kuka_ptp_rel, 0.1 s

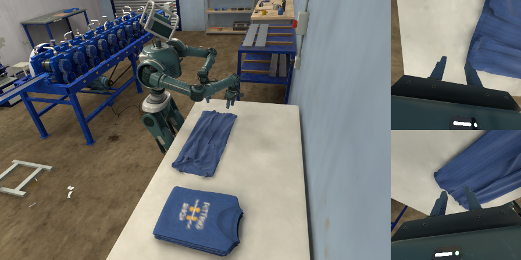R joints 74 10 -81 66 -97 91 -97, 502 -13 924, -15 6 -99, -46 -89 1, 42. L joints 69 41 -98 131 -126 84 91, 322 116 887, 17 -2 -98, -5 -100 1, 43. Torso joints 445. Base. Camera 727 -1531 1817, -25 77 -58, 96 26 -7

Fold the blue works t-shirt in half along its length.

R: PTP_REL {A1 -0.02, A2 -1.98, A3 -0.68, A4 -2.40, A5 -0.33, A6 -0.21, A7 -3.36}
L: PTP_REL {A1 -0.33, A2 -1.39, A3 0.15, A4 -0.53, A5 0.03, A6 0.10, A7 0.30}
